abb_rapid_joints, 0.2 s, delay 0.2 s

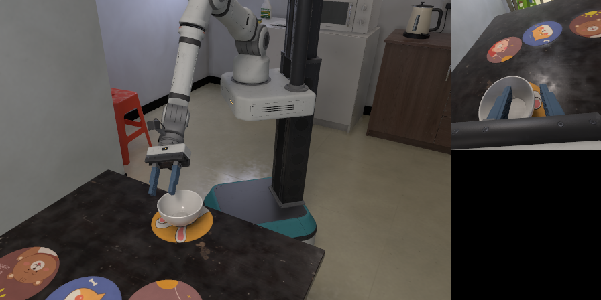R joints -50 55 99 148 34 32, 471 602 831, 27 81 -52, 87 -44 -23, 45. Torso joints 491. Camera 478 1350 1358, -19 -85 -49, -97 22 0
MoveAbsJ [-50.4,54.6,98.7,147.6,34.4,32.2], vmax, fine, tool0;
g_MoveTo 45.0;
Set_torso [491.4];

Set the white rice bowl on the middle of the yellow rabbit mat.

MoveAbsJ [-49.0,44.7,107.2,144.5,33.6,34.5], vmax, fine, tool0;
g_MoveTo 100.1;
